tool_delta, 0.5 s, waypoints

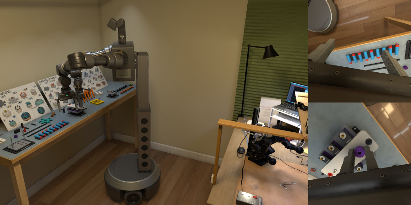R -635 808 2017, 0 100 0, 55 0 -83, 24. L -621 697 1677, 0 100 0, -79 0 -61, 110. Base. Camera 900, 0 36 93, 100 0 0

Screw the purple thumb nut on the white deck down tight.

R500500500500500464515 L500500500 B500500500
